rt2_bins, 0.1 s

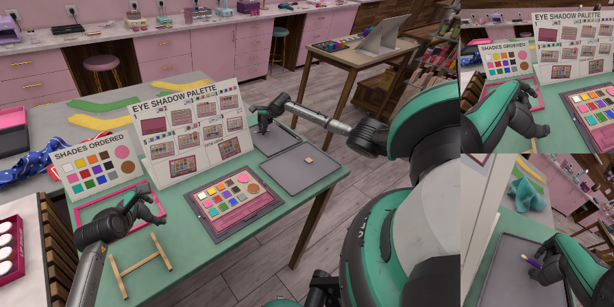R 514 -589 19, 0 0 -100, 71 -70 0, 12, tips 15 27 124, 16 66 125, 7 43 74, -10 40 66, -22 39 59. L 539 31 107, -20 -53 -82, -94 35 0, 45, tips 15 -6 124, 15 -87 126, 6 -44 74, -10 -40 66, -22 -39 59. Base. Camera 171 262 658, 39 -65 -66, -85 -53 3

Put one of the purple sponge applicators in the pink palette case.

0 128 128 128 128 128 128 241 128 130 128 128 127 128 128 128 128 128 128 128 128 128 128 128 128 128 128 128 128 137 128 128 128 128 128 128 128 128 128 128 128 128 128 128 128 128 128 128
